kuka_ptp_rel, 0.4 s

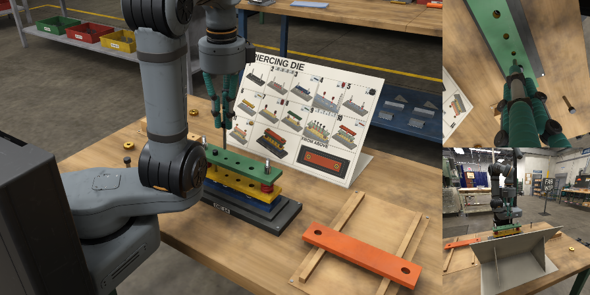R joints 49 -60 -5 110 -26 89 57, 404 -68 225, 1 1 -100, -95 -32 -1, 15. Torso joints 760. Base. Camera -294 -560 686, 69 50 -53, 57 -82 -3

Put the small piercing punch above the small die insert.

PTP_REL {A1 0.85, A2 -0.59, A3 0.25, A4 3.32, A5 1.78, A6 -4.61, A7 1.51}
GRIP(8.0)
